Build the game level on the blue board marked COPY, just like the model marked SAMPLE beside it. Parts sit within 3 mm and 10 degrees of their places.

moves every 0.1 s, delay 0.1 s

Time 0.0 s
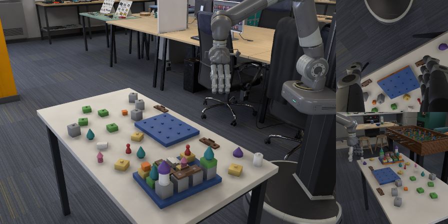C525 R558614591500600500506500400152t500408676i530590678m500590678r470590678e648510613

hold
B501500497
B505500490
B509500479
B513500468
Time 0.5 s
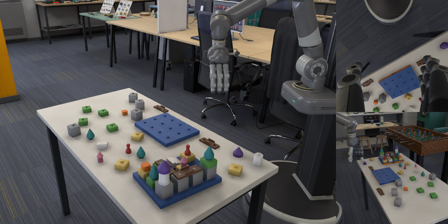C525 R556614594500600501504501400152t500408676i530590678m500590678r470590678e647510613

R500500501 B517499459
R500500502 B522499450
B525499444
B528498437
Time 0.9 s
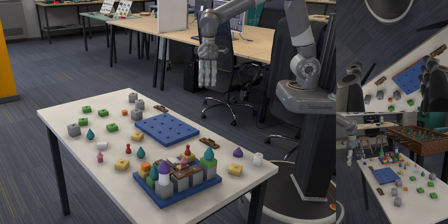C525 R546614613500600501491501400152t500408676i530590678m500590678r470590678e640510619

B530498430
R499500501 B532498427
B533498424
B534497422
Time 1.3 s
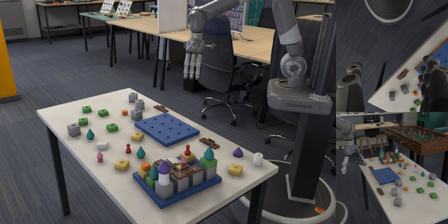C525 R535614646501600500469501405152t500408676i530590678m500590678r470590678e628510632

B534497422
B533498425
B532498428
B531498429
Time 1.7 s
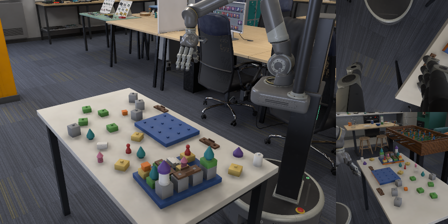C525 R532614684501600500448500415152t500408676i530590678m500590678r470590678e619510648

B528498434
B525498442
B522499451
B518499460
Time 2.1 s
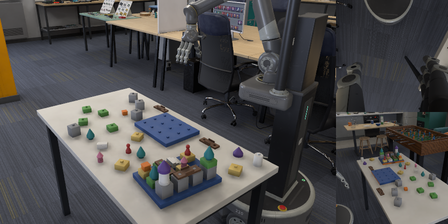C525 R536614716501600500432500427152t500408676i530590678m500590678r470590678e614510664

B514499467
B510499476
R500499499 B506499487
R499500498 B503499497
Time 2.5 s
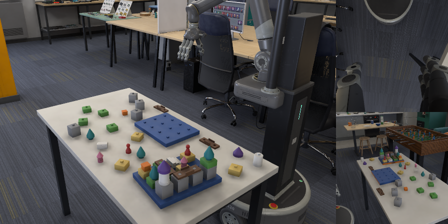C525 R540614730501600500426500433152t500408676i530590678m500590678r470590678e613510672

B503499507
B506500516
B510500524
R499500500 B514500532
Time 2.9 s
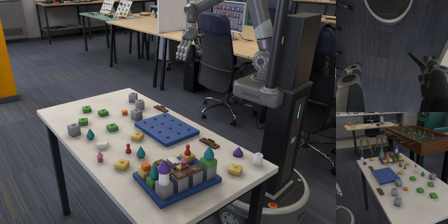C525 R535614728501600500428500431152t500408676i530590678m500590678r470590678e611510673

B517500541
R499500499 B521500549
B524501556
B526501563
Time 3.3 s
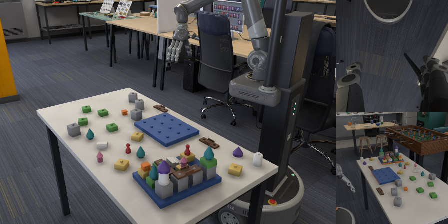C525 R519614719501600500437500423152t500408676i530590678m500590678r470590678e602510674

B529502568
B531502574
B533502578
R500500499 B535503580
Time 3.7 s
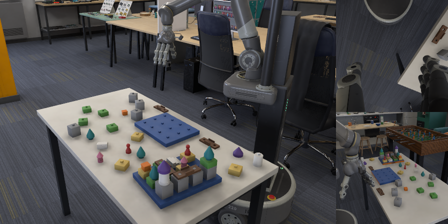C525 R495614700501600500454500411152t500408676i530590678m500590678r470590678e586510673

B536503583
B536503583
B536503583
B536503583
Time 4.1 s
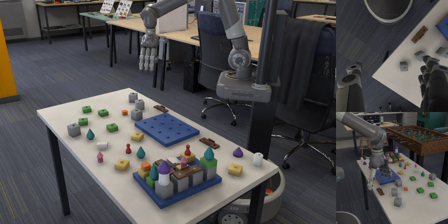C525 R473614671501600500477500403152t500408676i530590678m500590678r470590678e568510668

B535503581
B535503579
B534503575
B532503571
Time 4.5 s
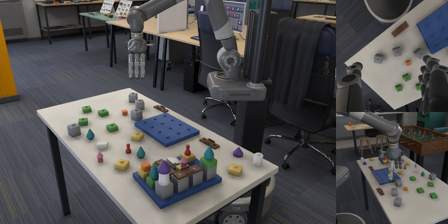C525 R458614638501600500502500400152t500408676i530590678m500590678r470590678e551510658

B529503565
B527502559
B524502552
B521502547
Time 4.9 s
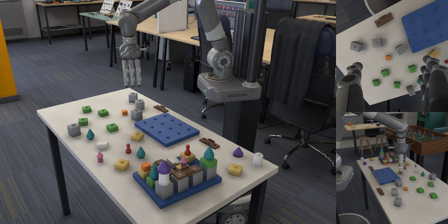C525 R452614609500600501522501402152t500408676i530590678m500590678r470590678e539510647

R500499501 B518502540
B515501532
B511501524
R500500501 B507501516
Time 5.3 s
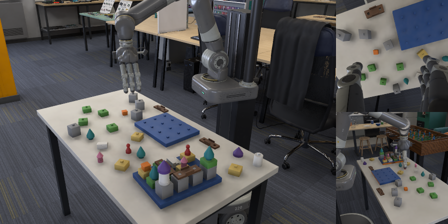C525 R451614592500600501533501406152t500408676i530590678m500590678r470590678e533510639

B504501509
R500500501
hold
hold
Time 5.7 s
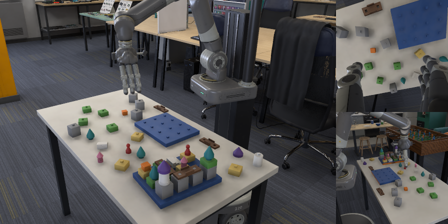C525 R451614589500600501535501406152t500408676i530590678m500590678r470590678e531510637

hold
B500500500
Ri500503499r500503499
Ri500513494r500513494
Ri500520490r500520490
Ri500527483r500527483
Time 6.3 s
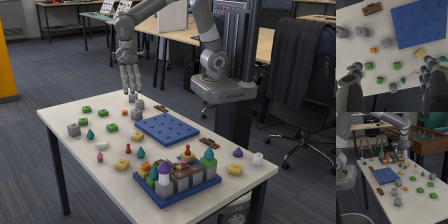C525 R451614589500600501535500406152t500408676i530595677m500590678r470595677e531510637

Ri500521485r500521485
Ri500513490r500513490
Ri500507494r500507494
hold
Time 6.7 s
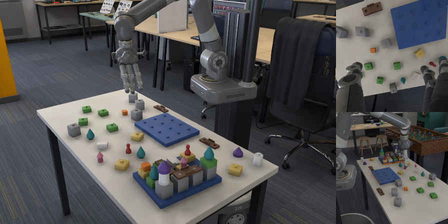C525 R451614589500600501535500406152t500407676i530622660m500590678r470622660e531510637

Rt500501500m500499500
R498502498t500509500m500491500
R495505496t500512500m500488500
R492509493500499500500t500511499m500489499
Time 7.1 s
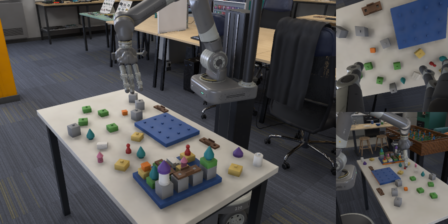C525 R451615589500600501535500406147t500413677i530625657m500584679r470625657e531510636

R491512491500498500500t500509499m500490499
R489514490500496500500t500507500m500489500
R487515488500495500500t500507500m500488500
R484518487500495500500t500507500m500488500
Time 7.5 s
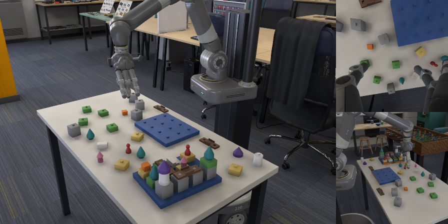C525 R446620585501600501539501408122t500424676i530625657m500569678r470625657e525513634

R482521485500494501500t500507500m500488500
R481523483499493501500t500508500m500488500
R480525482499493501500t500508499m500488500
R481528484500493500500t500509499m500488500
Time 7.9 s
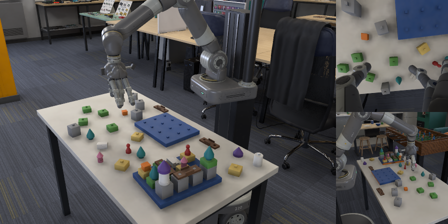C525 R438630578501600501548500412099t500432676i530625657m500554678r470625657e514519629

R485530487500493500500t500509500m500495500
R491528491499495501500t500510500m500495500
R496526496499497501500t500510500m500496500
R498523498t500510500m500496500
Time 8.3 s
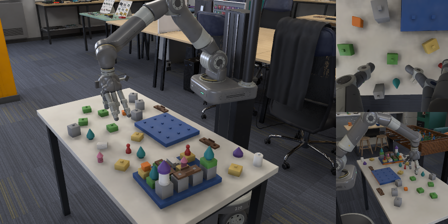C525 R432642572501600501555500417080t500443676i530625657m500546678r470625657e504528624

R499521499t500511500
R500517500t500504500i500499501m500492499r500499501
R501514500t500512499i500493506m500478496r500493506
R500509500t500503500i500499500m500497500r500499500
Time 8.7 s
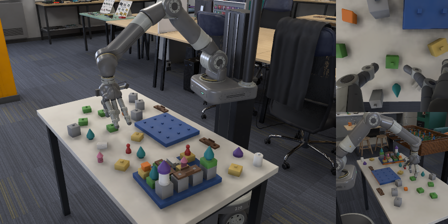C525 R432651572501600501556500417063t500452676i530624657m500539677r470624657e501531622

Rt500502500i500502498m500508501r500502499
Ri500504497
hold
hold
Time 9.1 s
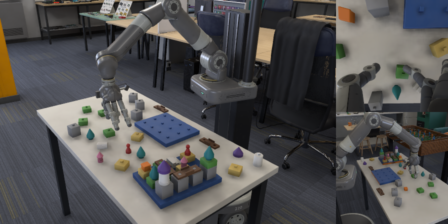C525 R432653572501600501556500417062t500456676i530625656m500541678r470625657e500532622

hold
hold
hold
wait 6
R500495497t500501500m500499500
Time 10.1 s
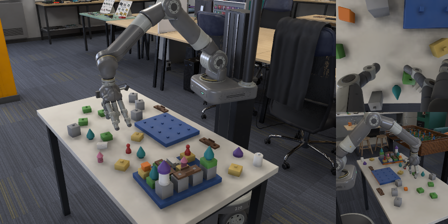C525 R432653572500600501556500417063t500456676i530625657m500542678r470625657e500532622

R499490495500501500500
R499488493500507500500
R498490493500513500500
R499492493500517500500
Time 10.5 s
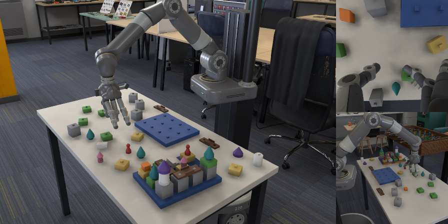C525 R432649570500600501552500414062t500456676i530625657m500542678r470625657e501531621

R499493493500518500500
R499493492500518500500
R499495493500518500500
R500496493500518500500
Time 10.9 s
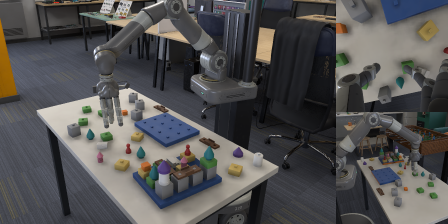C525 R431646567501600500527500404062t500456676i530625657m500542678r470625657e502531619

R499497493500518500500
R499497492500518500500
R499497492500518500500
R499497492500518500500
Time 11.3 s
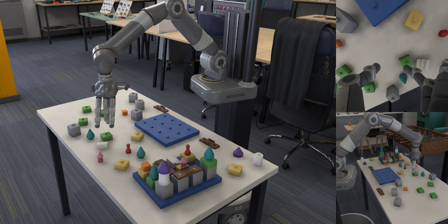C525 R431644564501600500499500400062t500456676i530625657m500542678r470625657e503532615

R499498492500518500500
R499499492500517500500
R499499492500518500500
R499499492500518500500
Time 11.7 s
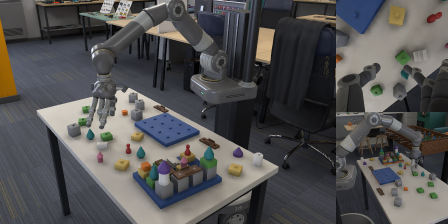C525 R430643560501600500471501404062t500456676i530625657m500542678r470625657e504533612

R499500491500518501500
R499502491500518500500
R499503492500518500500
R499503493500518500500
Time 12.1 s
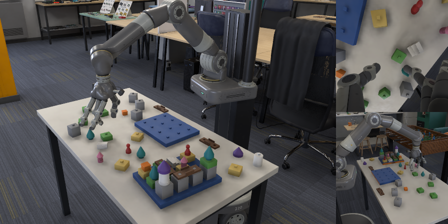C525 R430644556501600500445501416062t500456676i530625657m500542678r470625657e504535608

R500503492500517500500
R499505492500517500500
R499507493500517500500
R499511495500515501500
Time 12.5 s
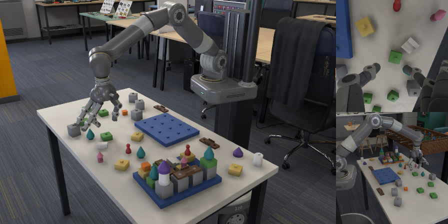C525 R430645553501600500424501435062t500456676i530625657m500542678r470625657e505538604

R499514495499511501500
R500515497500506500500
R500512498500502500500
R500506499
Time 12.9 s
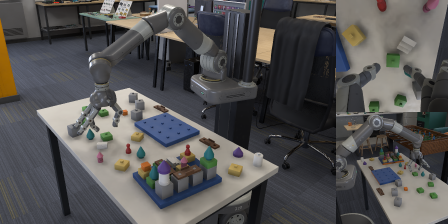C525 R429651551501600500414501449062t500456676i530625657m500541678r470625657e504541601

hold
hold
hold
R500503500
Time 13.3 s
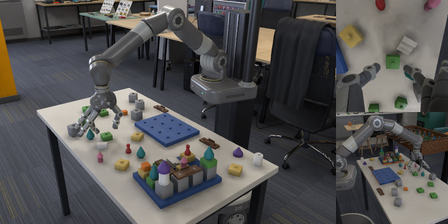C525 R429653551501600500414500449062t500457676i530625657m500541678r470625657e503541600

R499506500
R499509499
R499511499
R499512500
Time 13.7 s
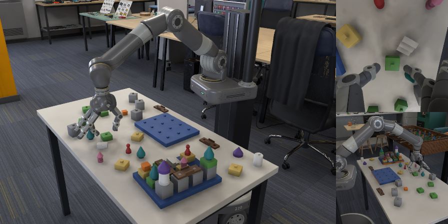C525 R429656550501600500414501449062t500456676i530625657m500541678r470625657e503543600

R498512500
R499511500
R500508500
R501504500
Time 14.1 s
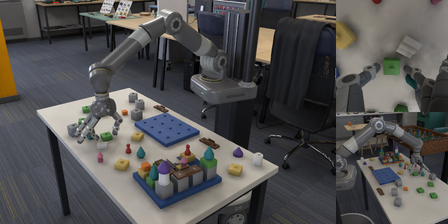C525 R429661550501600500414501449062t500456676i530625657m500541678r470625657e501545599

R501502499
hold
R500500500
hold
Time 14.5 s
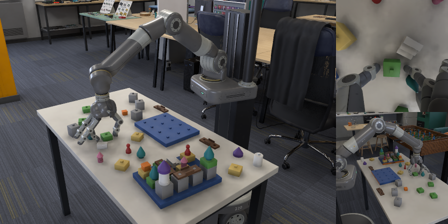C525 R429662550501600500414500449062t500456676i530625657m500541678r470625657e501546598

hold
Rt500504500m500496500
Rt500505500m500495500
Rt500505500
Rt500505500m500495500
Rt500505500m500495500
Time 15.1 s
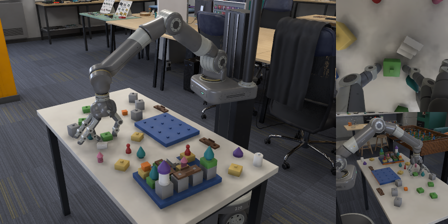C525 R429662550501600500414500449054t500460676i530625657m500538678r470625657e501546598

Rt500505500m500495500
Rt500505500m500495500
Rt500505500m500496500
Rt500505500m500495500
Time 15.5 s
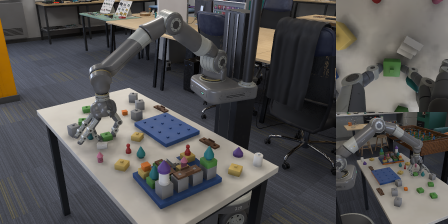C525 R429662550501600500414500449043t500466676i530625657m500532678r470625657e501546598

Rt500502499m500496499r500499501
Rt500505498i500497503m500491497r500494505
Rt500509497i500492506m500485495r500493506
Ri500491508m500486496r500492506
Rt500510498i500492506r500492506
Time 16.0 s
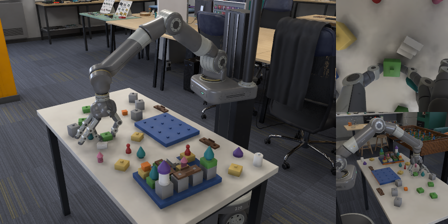C525 R429662550501600500414500449039t500467676i530621660m500530677r470620661e501546598

Ri500492506m500486497r500492506
Ri500492505r500492505
Ri500492505m500485496r500492505
R500499500i500492505r500492505
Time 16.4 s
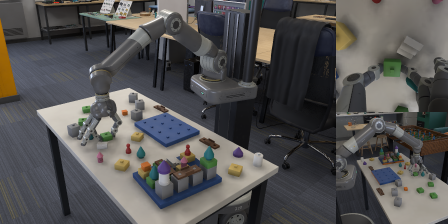C525 R429662550501600500414500449039t500468676i530611668m500530678r470610668e501546598

R500495500i500492505r500492505
R500490500i500493504r500492504
R500485500r500493503
R501482500
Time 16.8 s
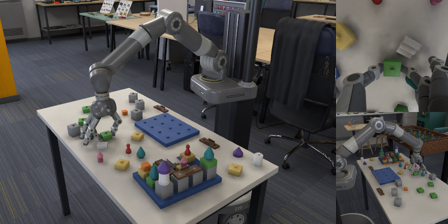C525 R429660550500600500414500449039t500468676i530601674m500530678r470601674e501545599

R501478501i500498501r500497502
R502475502500499500500
R509475507
R518479513500499499500
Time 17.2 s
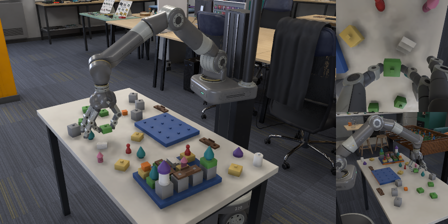C525 R429650551500600500414500449039t500468676i530599675m500530678r470596676e504540601

R526487519
R531495523501498500500
R534499524501497500500
R535499524
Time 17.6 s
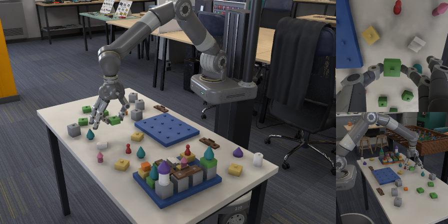C525 R440644558500600500415500447039t500468676i530598675m500530678r470595677e512529607

R536499526500498499500
R536498526500497499500
R536498526
R536499526501498499500
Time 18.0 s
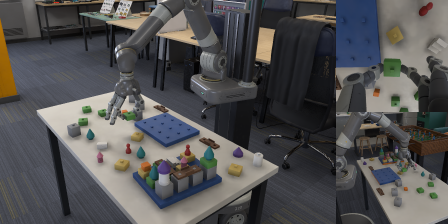C525 R456644570500600499417500444039t500468676i530598675m500530678r470595677e523519616

R535500525501497499500
R532500524
R529501521501499500500
R526503519501498500500
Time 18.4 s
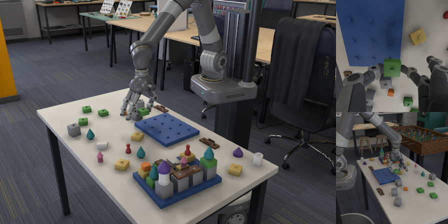C525 R471644581500600499419500441039t500468676i530598675m500530678r470595677e533512625

R522507516
R518510513500500499500
R512513509
R507514505
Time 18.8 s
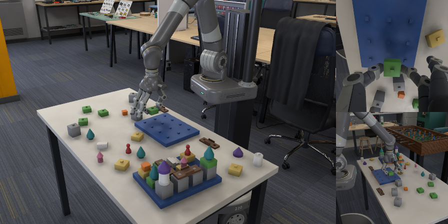C525 R481647588500600500420500440039t500468676i530598675m500530678r470595677e539509630

R503512502
R501509501
R500505501
R500502500
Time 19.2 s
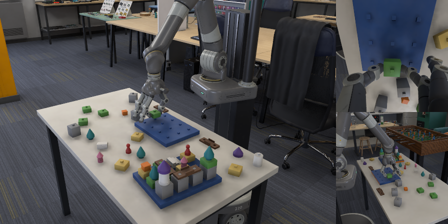C525 R483652589501600500420500440039t500468676i530598675m500530678r470595677e537510628

hold
hold
hold
R500501500500499500500
R500503500
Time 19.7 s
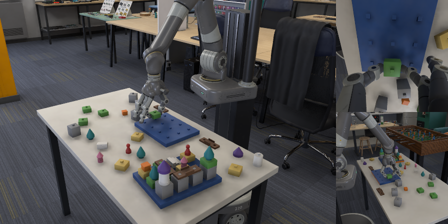C525 R483653589501600500420500440039t500468676i530598675m500530678r470595677e537510628

R500504501
R500504501
R500504500
R500504500
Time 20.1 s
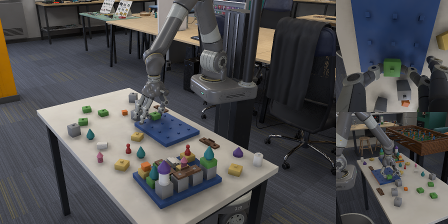C525 R483654590501600500421500439039t500468676i530598675m500530678r470595677e536511627

R500504500
R500505500
R500505500
R500504501
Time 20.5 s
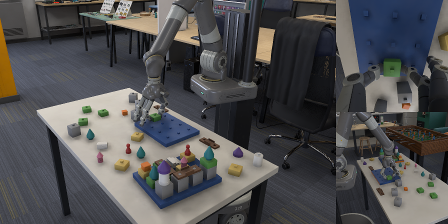C525 R483657589501600500421501439038t500468676i530598675m500530678r470595677e534511626

R500500500
hold
hold
hold
hold
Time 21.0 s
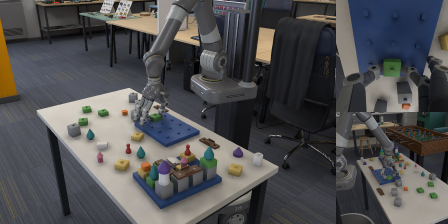C525 R483656589501600500421500439040t500467676i530597675m500530678r470595677e534511626

hold
Rt500506499i500499500m500490498
Rt500501500i500499500m500498500
Rt500499500i500501500m500501500
Rt500498500i500501500m500502500
Rt500497500m500503500
Rt500494500i500503498m500505500r500504498
Rt500490500i500514492m500508500r500516491
Rt500490500i500520487r500517490
Rt500492500i500518487r500516490
